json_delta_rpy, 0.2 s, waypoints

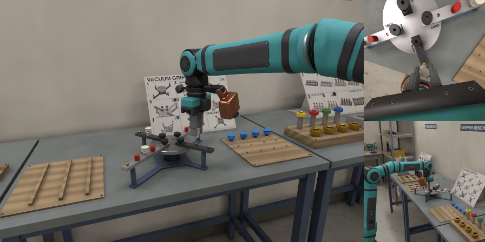R 680 158 128, 0 0 -100, 52 -85 0, 22. Camera -25 487 412, 89 -35 -30, -37 -93 -2

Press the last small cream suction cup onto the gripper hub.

{"arm": {"position": {"x": -0.8, "y": 0.0, "z": -8.7}, "rotation": {"roll": 0.0, "pitch": 0.0, "yaw": -0.3}, "grip": 0.00}}
